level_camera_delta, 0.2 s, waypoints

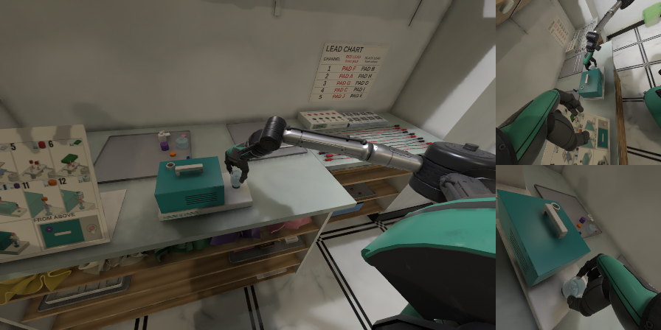R -11 405 442, 0 100 0, -70 0 72, 22, tips 16 21 124, 16 72 125, 6 45 63, -10 43 56, -22 42 51. L -390 129 192, 0 100 -2, -66 -1 -75, 38, tips 15 -20 124, 24 -73 125, 6 -73 125, -10 -40 66, -22 -39 59. Base. Head -31 33. Camera 1308, 4 63 77, 100 -6 0

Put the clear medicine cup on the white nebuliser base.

R501499500500500500502t500498500i500502500m500500500r500499500l500500501 L500500500500500500501t501500500i500500500r500500500l500500499 B500500500
